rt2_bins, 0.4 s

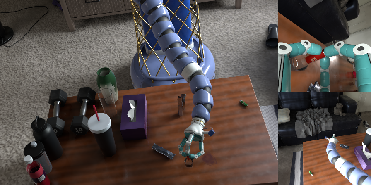R 988 11 93, 88 -42 -24, -26 -83 48, 8, tips 0 -14 131, 7 4 131, -12 7 131. Camera 1875 -18 1404, -70 -9 -71, 2 99 -15

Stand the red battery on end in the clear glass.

0 130 129 120 128 128 128 255 128 128 128 128 128 128 128 128 128
